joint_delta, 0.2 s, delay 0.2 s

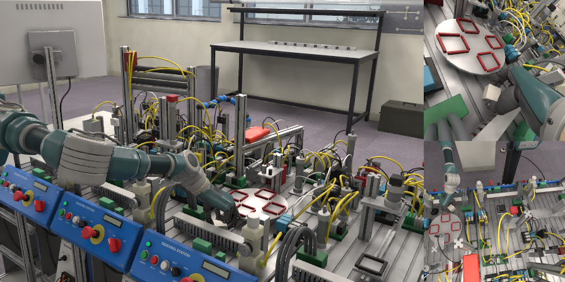R joints 75 96 -96 99 -130 51 -100, 426 -583 846, 6 4 -100, 57 -82 0, 33, tips 16 23 124, 24 69 125, 6 72 125, -10 40 63, -21 39 57. Torso joints 655. Camera -417 -1168 1469, 76 56 -34, 59 -80 1

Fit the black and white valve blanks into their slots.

R524491551509515624545485t502527492i498485496m500485495r500500495l500500497
